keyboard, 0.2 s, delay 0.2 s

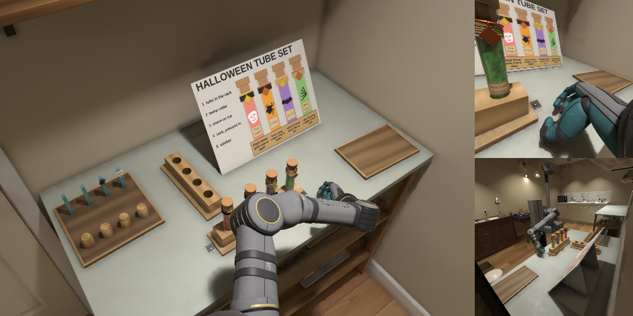R 230 936 692, -55 79 26, 35 -6 93, 13, tips 14 21 90, 14 58 92, 5 36 62. Base. Camera 960, 0 74 67, 100 0 0

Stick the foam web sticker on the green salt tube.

> d9 k2 q1 l7
